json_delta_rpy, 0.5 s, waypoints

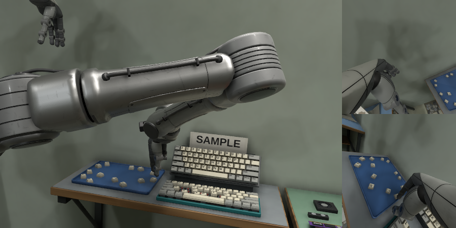R 542 -416 64, -1 0 -100, 94 33 0, 11, tips 15 31 134, 16 70 136, 7 47 80, -11 43 71. L 584 -68 442, 0 0 -100, -100 0 0, 104, tips 9 10 133, 25 -112 135, 6 -113 135, -11 -113 131. Base. Camera -398 -496 407, 98 4 -17, 5 -100 6

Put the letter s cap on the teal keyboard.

{"right": {"position": {"x": 39.3, "y": 41.1, "z": -22.3}, "rotation": {"roll": -0.4, "pitch": -0.3, "yaw": 14.8}, "thumb": {"thumb_x": 0.5, "thumb_y": 0.0, "thumb_z": 0.0}, "index": {"index_x": -0.4, "index_y": 0.3, "index_z": 0.0}, "middle": {"middle_x": -0.1, "middle_y": 0.0, "middle_z": -0.6}, "ring": {"ring_x": 0.0, "ring_y": 0.0, "ring_z": -0.7}}, "left": {"position": {"x": 0.2, "y": 0.1, "z": -0.2}, "rotation": {"roll": 0.0, "pitch": 0.1, "yaw": 0.0}}, "base": {"forward": -0.1, "left": 0.1, "turn_left": 0.0}}
